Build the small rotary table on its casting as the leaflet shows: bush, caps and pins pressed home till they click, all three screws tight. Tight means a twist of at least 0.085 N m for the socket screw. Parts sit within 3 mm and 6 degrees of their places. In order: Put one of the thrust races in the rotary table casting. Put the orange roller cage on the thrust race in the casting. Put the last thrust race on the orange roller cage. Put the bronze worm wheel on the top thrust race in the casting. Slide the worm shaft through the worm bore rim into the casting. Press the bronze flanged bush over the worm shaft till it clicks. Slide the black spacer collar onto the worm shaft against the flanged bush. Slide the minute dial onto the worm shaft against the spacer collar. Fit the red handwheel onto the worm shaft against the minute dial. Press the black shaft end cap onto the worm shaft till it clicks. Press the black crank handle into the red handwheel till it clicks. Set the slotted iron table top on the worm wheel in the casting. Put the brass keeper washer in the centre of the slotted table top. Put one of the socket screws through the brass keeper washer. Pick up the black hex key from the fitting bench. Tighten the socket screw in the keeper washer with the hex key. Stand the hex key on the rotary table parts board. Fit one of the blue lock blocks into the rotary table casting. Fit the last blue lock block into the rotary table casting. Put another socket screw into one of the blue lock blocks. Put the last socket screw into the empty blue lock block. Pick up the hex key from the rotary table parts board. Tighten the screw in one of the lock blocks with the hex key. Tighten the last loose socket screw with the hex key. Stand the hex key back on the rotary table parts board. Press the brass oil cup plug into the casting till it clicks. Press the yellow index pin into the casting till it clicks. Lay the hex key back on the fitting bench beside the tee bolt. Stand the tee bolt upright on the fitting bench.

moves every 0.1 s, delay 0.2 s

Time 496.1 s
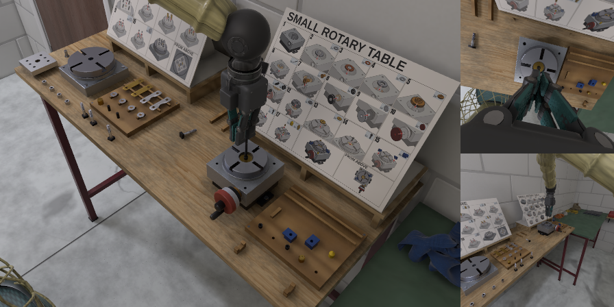C546 R506649415500600500564500423004e399545445

R499501502500516502500
R498501502500516501500
R499501502500512501500
R499501501500508501500
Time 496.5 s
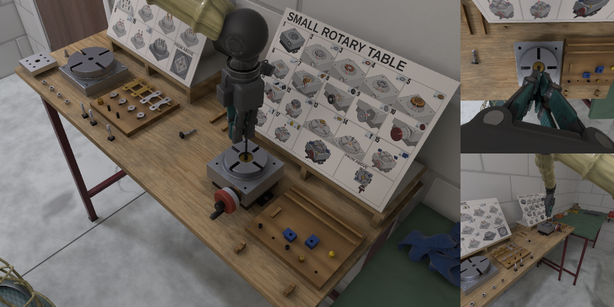C546 R505649416500600500543500410004e398548448

R499501501500504501500
hold
hold
R499501501500503501500
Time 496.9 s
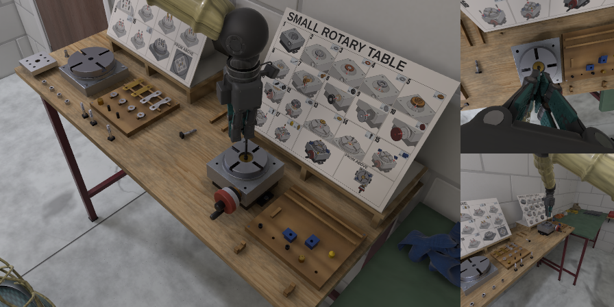C546 R505649416500600500531500405004e397550449

R499501501500506501500
R499501502500510501500
R498501502500514500500
R498501502500516500500
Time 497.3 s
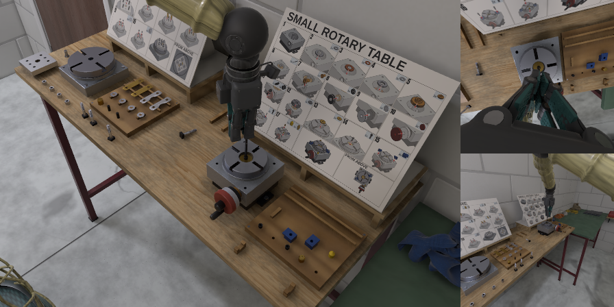C546 R505649416500600500527500404004e397550449

R499501502500516501500
R499501502500516501500
R500501503500516501500
R500501503500516501500
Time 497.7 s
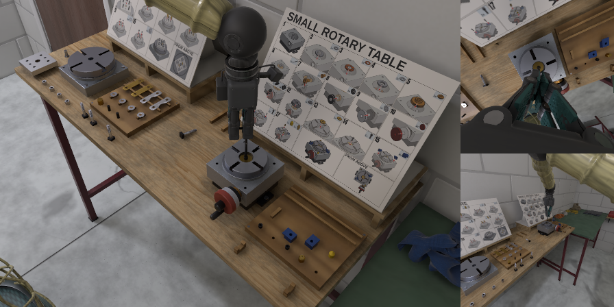C546 R505649417501600500505500400004e396553451

R500501503500516501500
R499501501501512500500
R499501501501508500500
hold
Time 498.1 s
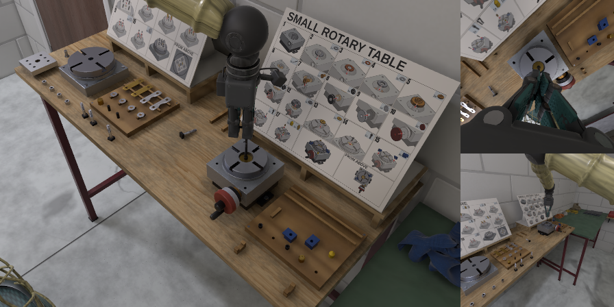C546 R505649418500600499481499402004e396556453

R500501501500502501500
hold
hold
R499501501500502500500
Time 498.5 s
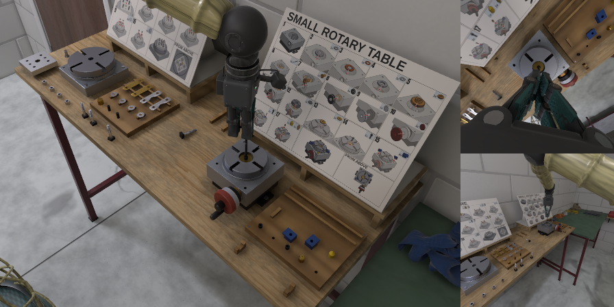C546 R505649418500600500473500404004e395556454

R499501501500506500500
R500501502500511501500
R500501502500514501500
R501501502500515501500
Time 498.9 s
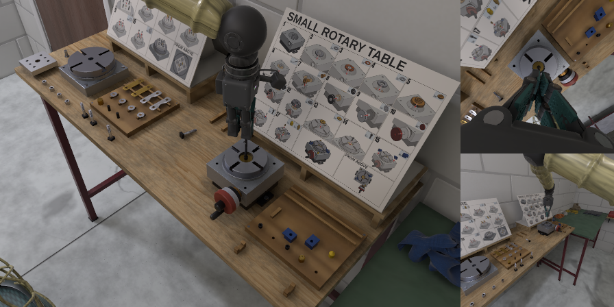C546 R505650418501600500469500405004e395557454

R501501503500516501500
R500501501500516500500
R500501501501516500500
R500501501501516500500
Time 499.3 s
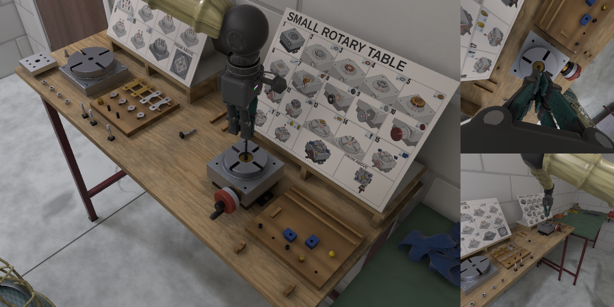C546 R505649419500600499449499414004e395559455

R501500502500516501500
R501501502499512501500
R500501500500508500500
R499501500
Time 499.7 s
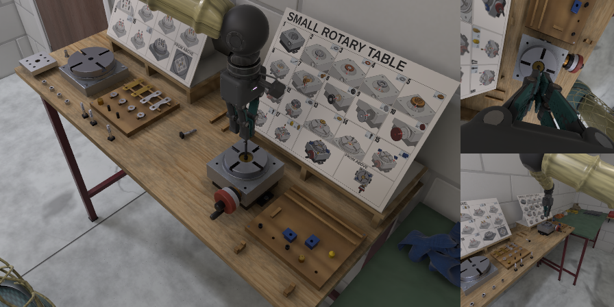C546 R506649419500600500430500429004e395561456

hold
hold
R500501501499503501500
R501500501500507501500
